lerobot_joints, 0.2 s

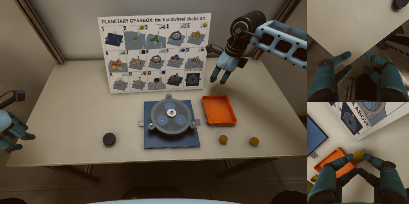R joints 88 50 -92 85 -91 86 -109, 536 -275 89, 1 1 -100, 81 -58 1, 20, tips 18 -16 131, 19 20 132, -19 6 127, -19 -6 127. L joints 117 109 -110 139 -91 101 -99, 289 370 135, 0 0 -100, -65 -76 0, 28, tips 19 22 131, 19 -23 131, -19 -22 131, -19 21 131. Torso joints 699. Base. Head -1 56. Camera 124 -1 537, 56 -1 -83, -2 -100 0
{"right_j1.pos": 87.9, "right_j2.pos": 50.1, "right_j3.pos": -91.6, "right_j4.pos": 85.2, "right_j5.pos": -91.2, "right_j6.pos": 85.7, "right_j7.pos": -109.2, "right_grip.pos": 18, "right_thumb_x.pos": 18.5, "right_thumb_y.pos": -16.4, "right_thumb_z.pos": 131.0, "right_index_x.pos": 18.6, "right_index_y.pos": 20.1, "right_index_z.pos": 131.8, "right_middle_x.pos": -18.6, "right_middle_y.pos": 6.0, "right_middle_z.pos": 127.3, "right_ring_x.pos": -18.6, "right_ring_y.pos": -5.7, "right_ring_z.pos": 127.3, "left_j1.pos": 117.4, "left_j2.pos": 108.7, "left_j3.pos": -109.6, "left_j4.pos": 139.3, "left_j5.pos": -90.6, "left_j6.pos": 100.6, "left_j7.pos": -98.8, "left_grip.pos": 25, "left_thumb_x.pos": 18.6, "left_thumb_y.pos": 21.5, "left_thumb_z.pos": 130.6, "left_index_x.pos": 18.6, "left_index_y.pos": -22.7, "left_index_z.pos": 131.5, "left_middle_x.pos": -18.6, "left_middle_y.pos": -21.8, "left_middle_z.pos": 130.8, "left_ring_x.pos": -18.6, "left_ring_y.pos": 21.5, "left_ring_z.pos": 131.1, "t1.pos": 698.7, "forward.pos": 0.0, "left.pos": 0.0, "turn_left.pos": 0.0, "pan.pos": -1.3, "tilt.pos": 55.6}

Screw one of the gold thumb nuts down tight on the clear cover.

{"right_j1.pos": 90.2, "right_j2.pos": 44.6, "right_j3.pos": -90.2, "right_j4.pos": 92.2, "right_j5.pos": -90.0, "right_j6.pos": 89.4, "right_j7.pos": -126.1, "right_grip.pos": 5, "right_thumb_x.pos": 18.5, "right_thumb_y.pos": -2.8, "right_thumb_z.pos": 125.3, "right_index_x.pos": 18.6, "right_index_y.pos": -3.6, "right_index_z.pos": 122.6, "right_middle_x.pos": -18.6, "right_middle_y.pos": -2.0, "right_middle_z.pos": 123.3, "right_ring_x.pos": -18.6, "right_ring_y.pos": 3.3, "right_ring_z.pos": 122.8, "left_j1.pos": 117.3, "left_j2.pos": 108.8, "left_j3.pos": -109.6, "left_j4.pos": 139.3, "left_j5.pos": -90.6, "left_j6.pos": 100.5, "left_j7.pos": -98.8, "left_grip.pos": 25, "left_thumb_x.pos": 18.6, "left_thumb_y.pos": 22.3, "left_thumb_z.pos": 130.6, "left_index_x.pos": 18.6, "left_index_y.pos": -22.8, "left_index_z.pos": 131.4, "left_middle_x.pos": -18.6, "left_middle_y.pos": -22.0, "left_middle_z.pos": 130.9, "left_ring_x.pos": -18.6, "left_ring_y.pos": 21.5, "left_ring_z.pos": 131.0, "t1.pos": 698.8, "forward.pos": 0.1, "left.pos": 0.1, "turn_left.pos": 0.0, "pan.pos": -1.2, "tilt.pos": 55.5}
